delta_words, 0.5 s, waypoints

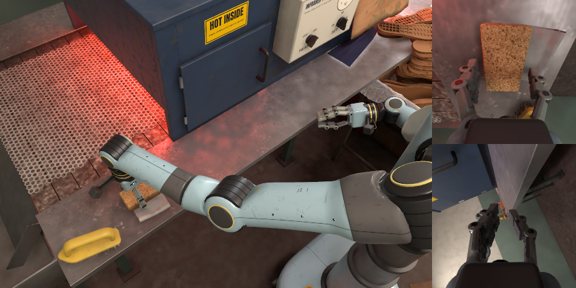R 346 887 744, -97 23 1, 22 93 -29, 20. L -242 915 476, 0 100 -1, 61 -1 -79, 82. Camera 934, 0 81 59, 100 0 0

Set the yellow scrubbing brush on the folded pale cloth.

R right 0 tipright 1 L left 9 up 51 near 15 tipaway 0 close 13
